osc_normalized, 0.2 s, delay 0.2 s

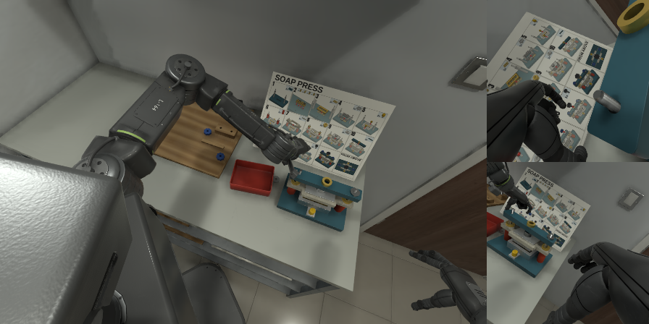R 542 -188 251, -10 26 -96, 72 68 12, 81, tips 13 -10 103, 18 89 104, 3 90 105, -11 90 102, -24 88 86. L 573 233 121, 13 16 -98, -99 -8 -14, 39, tips 12 -4 98, 13 -74 98, 5 -36 62, -8 -34 55, -18 -33 50. Base. Camera 187 -57 753, 29 47 -83, 88 -47 4

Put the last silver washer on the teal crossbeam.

[0.000, 0.000, 0.000, 0.000, 0.000, 0.000, -1.00, 0.000, 0.000, 0.000, 0.000, 0.000, 0.000, 0.000, 0.000, 0.000, 0.000, 0.000, 0.000, 0.000, 0.000, 0.000, -0.004, 0.006, -0.103, -0.001, -0.002, 0.006, 0.00, 0.000, 0.000, 0.000, 0.000, 0.000, 0.000, 0.000, 0.000, 0.000, 0.000, 0.000, 0.000, 0.000, 0.000, 0.000, 0.000, 0.000, 0.000]
